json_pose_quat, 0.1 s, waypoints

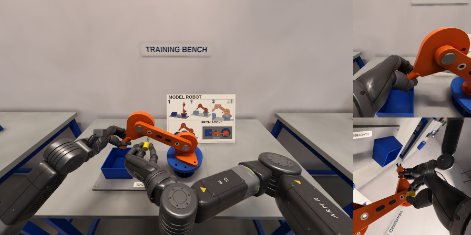R 423 99 1058, 100 0 0, 0 99 -17, 11, tips 16 34 124, 23 60 125, 7 61 125, -10 43 55, -22 42 51. L 526 205 992, 40 -55 -74, -91 -31 -26, 15, tips 16 -34 124, 22 -62 125, 5 -66 125, -12 -72 121, -29 -63 109. Base. Head 0 29. Camera 119 1 1368, 84 0 -54, 0 -100 0
{"right": {"position": [0.423, 0.099, 1.058], "rotation": [0.704, -0.061, 0.705, -0.060], "gripper": 0.011, "thumb": [0.016, 0.034, 0.124], "index": [0.023, 0.060, 0.125], "middle": [0.007, 0.061, 0.125], "ring": [-0.010, 0.043, 0.055], "little": [-0.022, 0.042, 0.051]}, "left": {"position": [0.526, 0.205, 0.992], "rotation": [0.099, 0.729, -0.580, 0.350], "gripper": 0.015, "thumb": [0.016, -0.034, 0.124], "index": [0.022, -0.062, 0.125], "middle": [0.005, -0.066, 0.125], "ring": [-0.012, -0.072, 0.121], "little": [-0.029, -0.063, 0.109]}, "base": [0.000, 0.000, 0.000], "head": [-0.002, 0.498]}

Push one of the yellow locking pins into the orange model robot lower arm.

{"right": {"position": [0.424, 0.099, 1.058], "rotation": [0.702, -0.061, 0.707, -0.062], "gripper": 0.000, "thumb": [0.018, 0.058, 0.114], "index": [0.022, 0.048, 0.121], "middle": [0.006, 0.046, 0.118], "ring": [-0.010, 0.043, 0.056], "little": [-0.021, 0.041, 0.051]}, "left": {"position": [0.526, 0.206, 0.992], "rotation": [0.101, 0.730, -0.579, 0.349], "gripper": 0.000, "thumb": [0.019, -0.066, 0.108], "index": [0.020, -0.043, 0.118], "middle": [0.005, -0.058, 0.122], "ring": [-0.012, -0.066, 0.120], "little": [-0.023, -0.064, 0.109]}, "base": [-0.001, 0.000, 0.000], "head": [0.010, 0.500]}
